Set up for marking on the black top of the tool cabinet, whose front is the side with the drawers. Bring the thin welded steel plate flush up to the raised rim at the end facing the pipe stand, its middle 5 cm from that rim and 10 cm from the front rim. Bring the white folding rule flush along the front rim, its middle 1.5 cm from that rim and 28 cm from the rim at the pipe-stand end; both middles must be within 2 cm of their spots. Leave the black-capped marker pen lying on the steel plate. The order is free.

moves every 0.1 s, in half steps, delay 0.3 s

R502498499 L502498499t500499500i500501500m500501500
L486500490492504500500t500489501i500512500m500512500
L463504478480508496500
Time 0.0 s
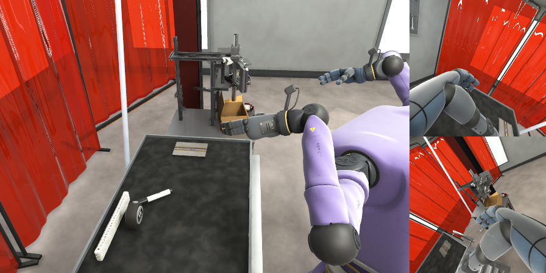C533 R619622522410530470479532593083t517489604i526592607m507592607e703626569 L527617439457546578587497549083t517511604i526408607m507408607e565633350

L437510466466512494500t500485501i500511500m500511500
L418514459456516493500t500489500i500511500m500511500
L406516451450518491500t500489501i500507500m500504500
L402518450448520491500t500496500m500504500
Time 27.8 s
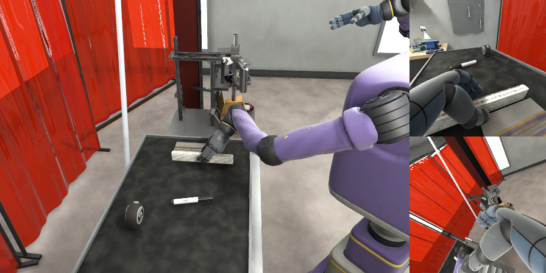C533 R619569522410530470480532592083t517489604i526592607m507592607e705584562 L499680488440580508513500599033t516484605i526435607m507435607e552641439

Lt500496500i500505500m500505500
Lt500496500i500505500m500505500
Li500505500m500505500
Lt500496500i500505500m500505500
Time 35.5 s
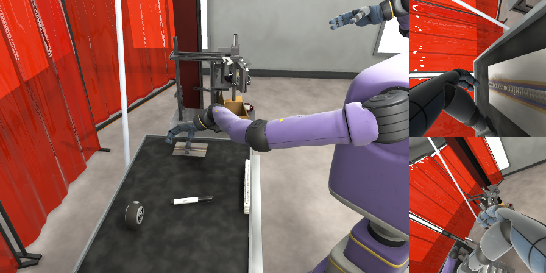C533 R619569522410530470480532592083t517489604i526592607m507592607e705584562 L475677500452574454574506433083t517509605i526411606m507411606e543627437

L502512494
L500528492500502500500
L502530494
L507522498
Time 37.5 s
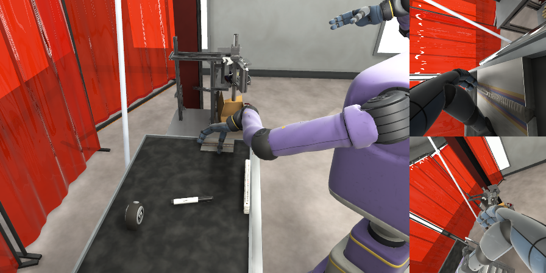C533 R618569522410530470480532592083t517489604i526592607m507592607e705584562 L508684507452575455574507433083t515510604i526408606m507408606e548635437

L502500494t506497501i500506501
L496500484t506496501i500506501
L496502486t506496501i500507501
L497502491500500500500
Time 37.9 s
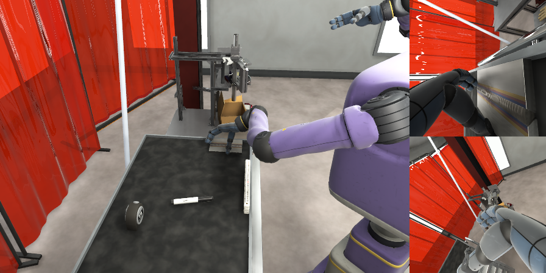C533 R618569522410530470480532592083t517489604i526592607m507592607e705584562 L514684507452575455574507433083t515510604i526408606m507408606e548636437

hold
hold
L498480493t500492501i500504501m500507500
L496460486500504500500t498484500i500501500m500513500
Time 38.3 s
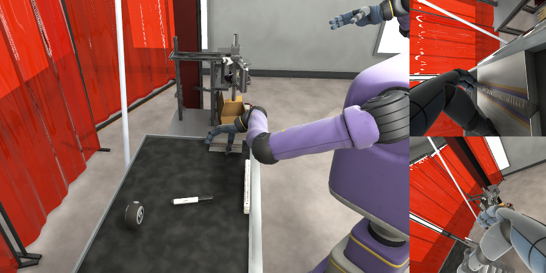C533 R619569522410530470480532592083t517489604i526592607m507592607e705584562 L514684505452576455574507433083t519508605i526410606m507410606e547636434

L490446464504510499500t497486500m500512500
L484448437507516498500t498494500m500512500e459468415
L475466409509520498500t499496500i500495500m500512500
L468484390509522498500
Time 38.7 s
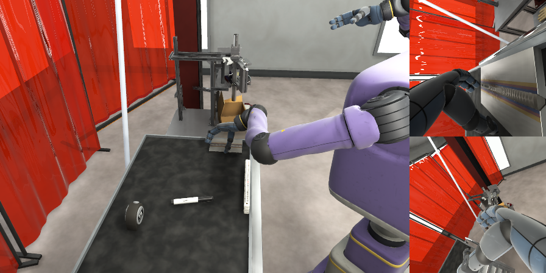C533 R619569522410530469480532592083t517489604i526592607m507592607e705584562 L513680504452576456573507432070t519500606i526415607m507415607e545635432

L466492383509524497500i500497500m500507500
L466492383509524497500t500487499i500507500m500503500
L466494383509524498500t500499500i500503499m500503499
L466496383509524498500t500498500m500500499
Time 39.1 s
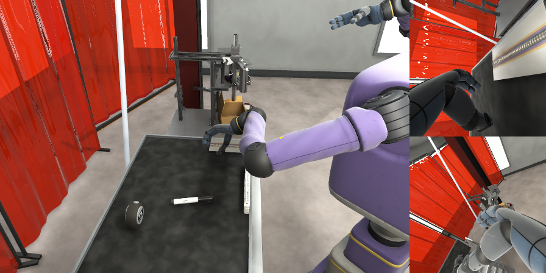C533 R619569522410530469480532592083t517489604i526592607m507592607e705584562 L508674487447579468563510423058t517492606i526419607m507419607e538628408

L467496386509524497500t501489499i500511499m500506500
L470500393509524497500t500504500i500505500m500505500
L471506402509520498500i500505500m500505500
L476512413507516498500i500502500m500502500
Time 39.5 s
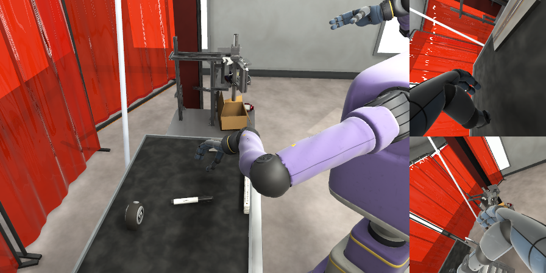C533 R618569522410530469480532592083t517489604i526592607m507592607e705584562 L501673465445581481550514414049t517486605i526422607m507422607e539614378

L483512432505514497500
L490510451503510497500
L495506474502506499500
hold
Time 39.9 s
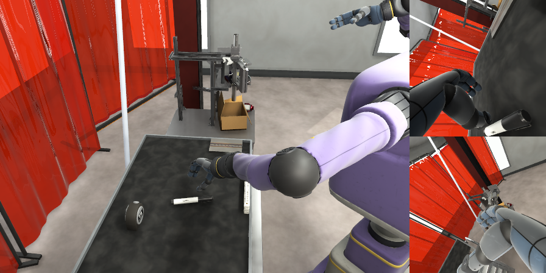C533 R618569522410530470480532592083t517489604i526592607m507592607e705584562 L494674443444583496536520409045t517488605i526428606m507428606e545598363

hold
hold
hold
hold
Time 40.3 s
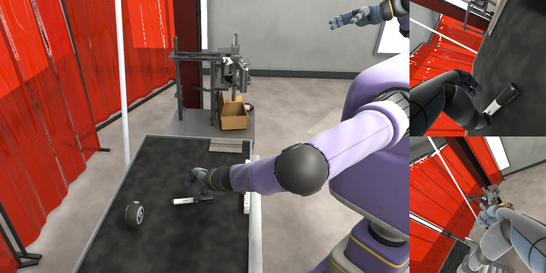C533 R618569522410530470480532592083t517489604i526592607m507592607e705584562 L492677434446584501530521407047t517491605i526429607m507429607e546595361

hold
L504498501
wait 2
L504496499
L502498499t500494500i500505500m500505500
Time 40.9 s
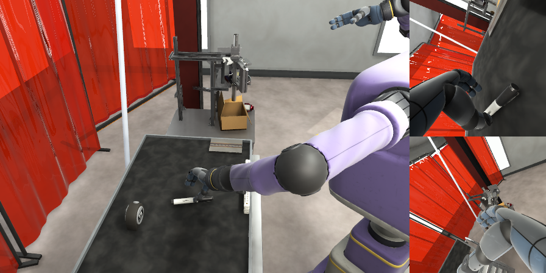C533 R618569522410530470480532592083t517489604i526592607m507592607e705584562 L492677435446584501531521407047t517491605i526429607m507429607e546595361

L497512495
L493526494i500505500m500505500
L493528496t500496500i500505500m500505500
L499526498t500496500i500505500m500505500
L502514499i500505500m500505500
L502502499t500497500i500505500m500505500
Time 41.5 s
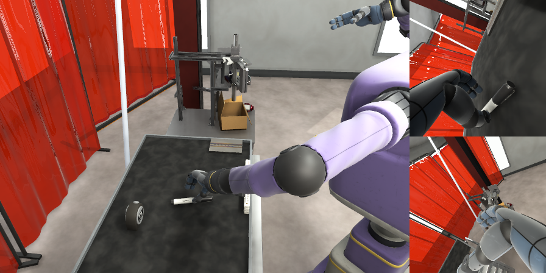C533 R618569522410530470480532592083t517489604i526592607m507592607e705584562 L491680434446584501531521407037t517486605i526433607m507433607e546597362

L502498499t500496500i500505500m500505500
Li500505500m500505500
Lt500496500i500505500m500505500
L504500501t500496500i500505500m500505500
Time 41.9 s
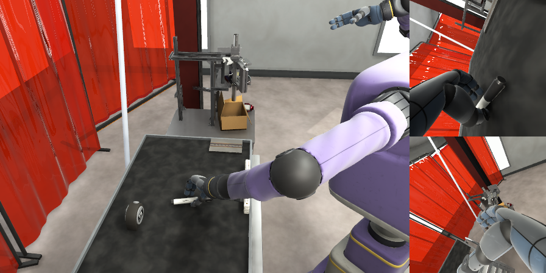C533 R618569522410530470480532592083t517489604i526592607m507592607e705584562 L490684434446584501531521407027t517482605i526439607m507439607e545600363

Lt500496500i500505500m500505500
L502500499t500496500i500505500m500505500
L502500499t500495500i500505500m500505500
Lt501499500i500501500m500501500
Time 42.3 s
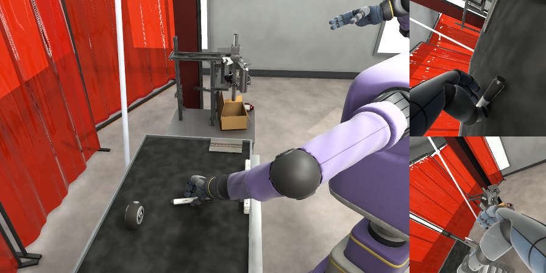C533 R618569522410530470480532592083t517489604i526592607m507592607e705584562 L490684434446584501531521407017t517478606i526446607m507446607e545600363

Lt501493498i500505498m500502499
Lt502486495i500509495m500504497
Lt502482494i500511494m500506497
L502500499
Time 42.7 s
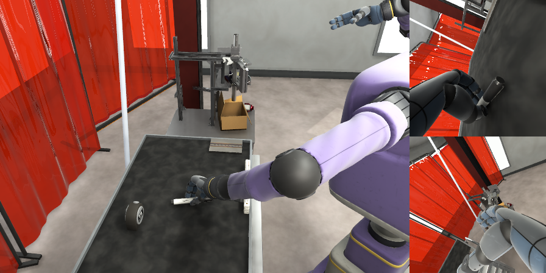C533 R618569522410530470480532592083t517489604i526592607m507592607e705584562 L490684434445584501530521407012t516476606i526449607m507449607e545600363

Li500512495m500507498
Lt503484495
L502496499
L505486504
L507470511
L513452525500502500500
L523446542500504500500
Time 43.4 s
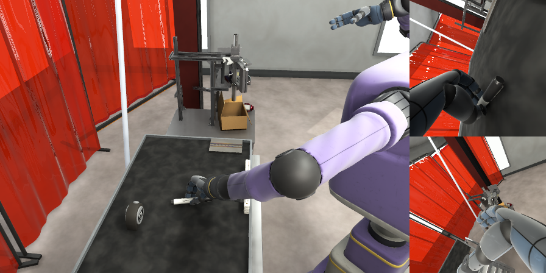C533 R618569522410530470480532592083t517489604i526592607m507592607e705584562 L490684434445584501531521407009t516474605i526450607m507450607e545600363

L532460566499504502500
L539478587499506502500
L544490597500506500500t505483495
L546492597500506500500
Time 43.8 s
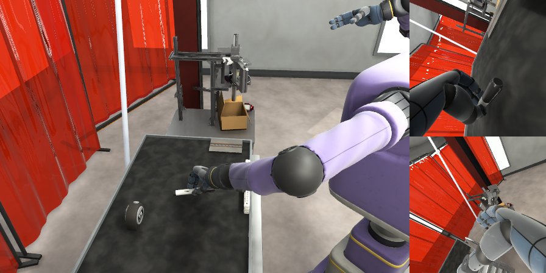C533 R618569522410530470480532592083t517489604i526592607m507592607e705584562 L492678438446584502530521407008t515474605i526450606m507451606e545598362

L546492597500506500500e477550556
L544494597500506500500
L545494599502506501500
L546496597502506501500
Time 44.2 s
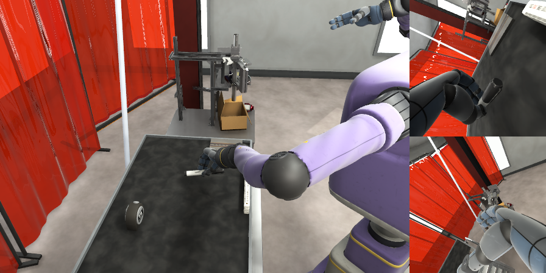C533 R618569522410530470480532592083t517489604i526592607m507592607e705584562 L502674460446584504525521405008t515474605i526451606m507451606e542607370

L544494597500506500500
L545498595500506500500
L541504585e497536580
L534510573500504500500
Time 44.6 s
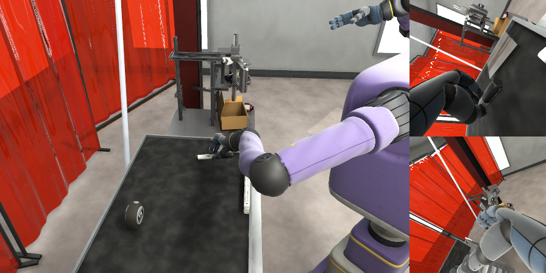C533 R618569522410530470480532592083t517489604i526592607m507592607e705584562 L511673481446584507521521405008t515474605i526451606m507451606e538618384

L526512554t506483495
L520514537
L511506520502502501500
L507500506
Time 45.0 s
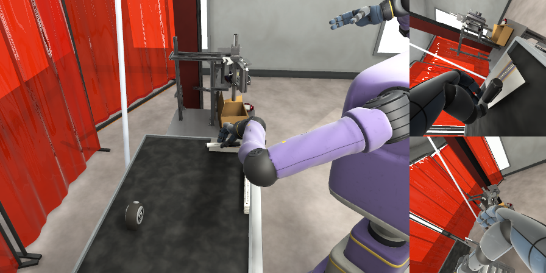C533 R618569522410530470480532592083t517489604i526592607m507592607e705584562 L518674498446584508518521404008t515474605i526450606m507451606e537626401

hold
hold
hold
hold
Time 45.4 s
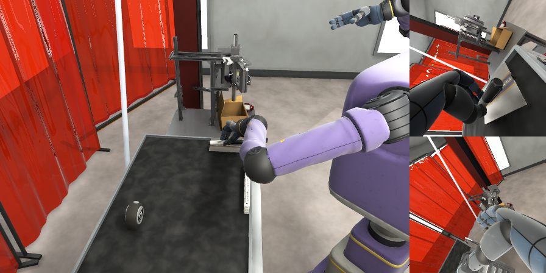C533 R619569522410530470480532592083t517489604i526592607m507592607e705584562 L522677506446584510516521404008t515474605i526450606m507450606e538628406

L501498496
L499498496
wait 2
Lt507483494
hold
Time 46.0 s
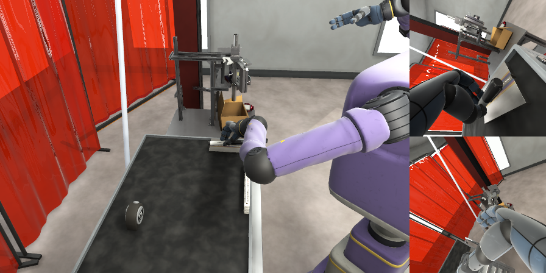C533 R619569522410530470480532592083t517489604i526592607m507592607e705584562 L521677505446584510516521404008t515474605i526450607m507450606e538628405

L502504499
L505514497
L505518497
L502514499
L502510499
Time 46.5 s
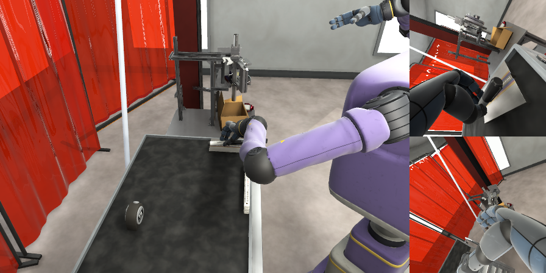C533 R619569522410530470480532592083t517489604i526592607m507592607e705584562 L521677505446584510516521404008t516474605i526450607m507450607e538629405

L502508499
L502506499
hold
L502500499498500499500
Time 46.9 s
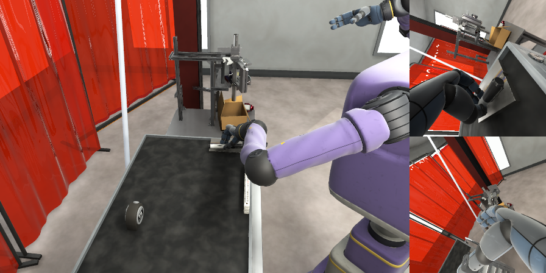C533 R619569522410530470480532592083t517489604i526592607m507592607e705584562 L521681505446584510516521404008t516474605i526450607m507450607e539630405

hold
hold
L501502498t503491498i500506498m500503499
Lt500499500i500499500m500499500
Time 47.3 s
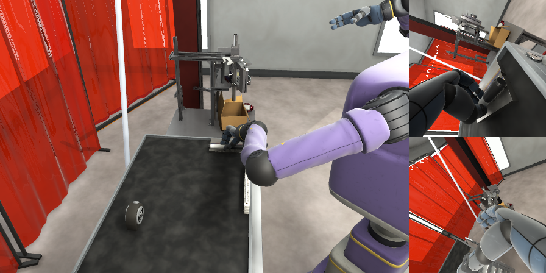C533 R619569522410530470480532592083t517489604i526592607m507592607e705584562 L522681505446584509516521404008t516474605i526450607m507450607e539631406

Lt500502500i500498500m500498500
L501498498t501504500i500496500m500496500
L501482498t501510500i500488500m500488500
L503458497t502523499i500475499m500476499
L505432497t501519500i500476500m500480500
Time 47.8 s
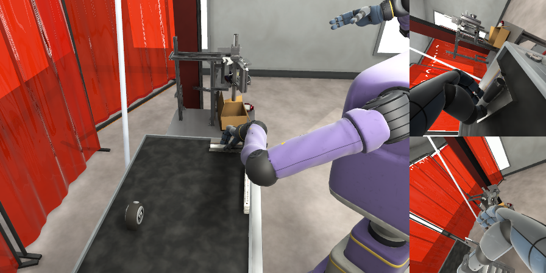C533 R619569522410530470480532592083t517489604i526592607m507592607e705584562 L522682505446584509516521404012t515477605i526448607m507448607e539631406

L507414498t500512500i500485500m500485500e484462497
L516404496i500494500m500494500e484458497
L525404495e486462498
L526420495e489470501
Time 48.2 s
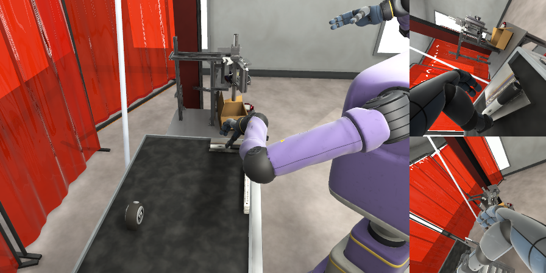C533 R618569522410530470480532592083t517489604i526592607m507592607e705584562 L522674505446584509516521404050t517494606i526428607m507428607e537628405

L522440496
L511464497
L505486497
hold
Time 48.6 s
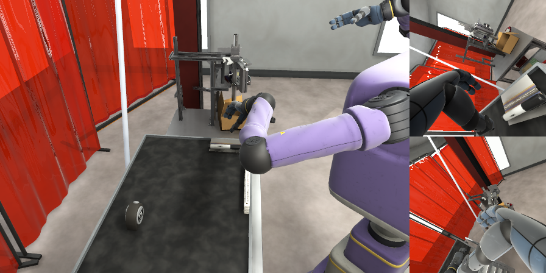C533 R619569522410530470480532592083t517489604i526592607m507592607e705584562 L526655504446584509516521404060t516498606i526422607m507422607e534619404

hold
hold
hold
hold
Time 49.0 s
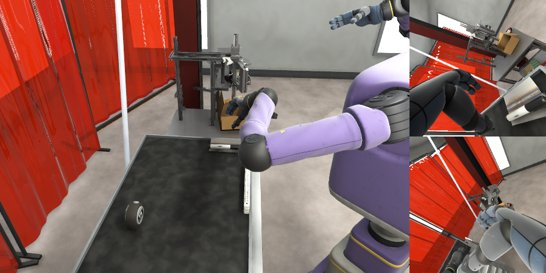C533 R618569522410530470480532592083t517489604i526592607m507592607e705584562 L527651504446584509516521403060t516498606i526422607m507422607e534618405

hold
hold
hold
hold
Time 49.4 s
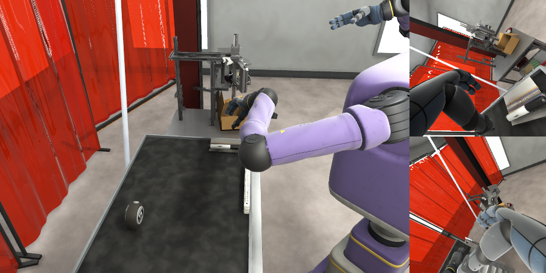C533 R619569522410530470480532592083t517489604i526592607m507592607e705584562 L527651504446584509516521403060t516498606i526422607m507422607e534618405

hold
hold
hold
hold
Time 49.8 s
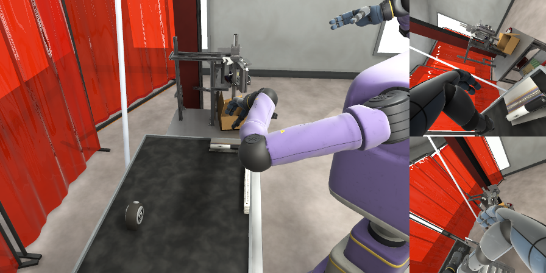C533 R618569522410530470480532592083t517489604i526592607m507592607e705584562 L527651504446584509516521403060t516498606i526422607m507422607e534618405

done
